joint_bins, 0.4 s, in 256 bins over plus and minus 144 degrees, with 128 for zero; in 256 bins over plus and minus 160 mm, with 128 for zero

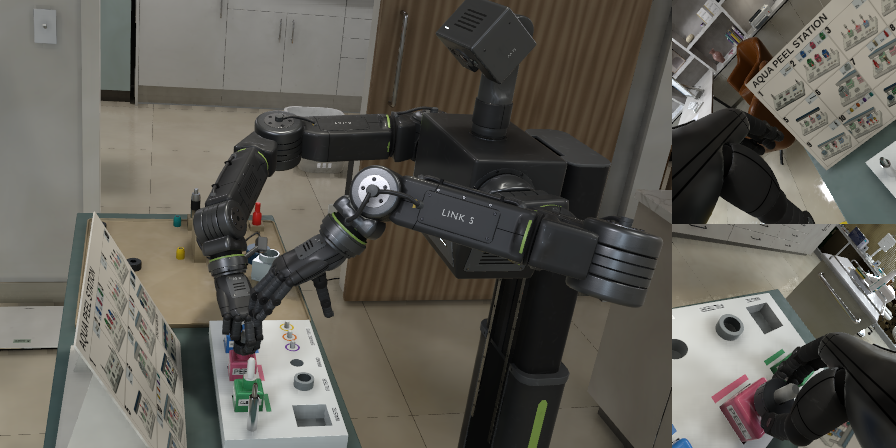R joints 87 8 -102 75 119 -51 -52, 476 114 101, 1 -2 -100, -29 96 -2, 25, tips 12 21 104, 20 59 105, 5 58 104, -8 34 51, -17 33 46. L joints -4 104 17 124 85 -63 42, 453 343 290, 0 0 -100, -100 0 0, 81, tips 13 10 103, 18 -89 104, 3 -90 105, -11 -90 102, -24 -88 86. Torso joints 786. Base. Camera 678 1288 836, -25 -88 -39, -97 23 11

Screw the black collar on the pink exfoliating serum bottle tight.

145 122 107 140 101 150 193 33 129 129 127 128 128 128 128 129 129 128 128 126 128 128 126 128 128 128 128 128 128 128 255 128 128 128 128 128 128 128 128 128 128 128 128 128 128 128 127 128 128 128
